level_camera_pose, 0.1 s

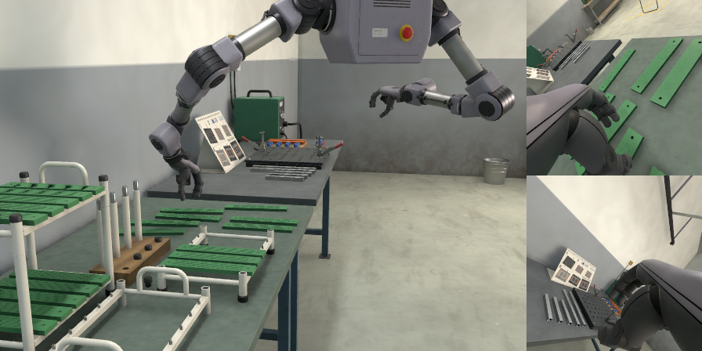R 450 206 2158, -33 78 54, -50 -63 60, 43, tips 15 18 124, 23 76 125, 5 76 125, -11 40 66, -27 38 59. L -242 443 1735, -3 100 -4, -53 -5 -85, 50, tips 15 -14 124, 23 -79 125, 5 -80 125, -11 -40 66, -27 -38 59. Base. Camera 556, 0 21 98, 100 0 0
R612551789467578554450437560043t500500500i500500500m500500500r500500500l500500500 L439611684497600496447495415050t500500500i500500500m500500500r500500500l500500500 B500500500

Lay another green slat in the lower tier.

Ri500501500l500500501 L439612686497600496450495414051t500501500
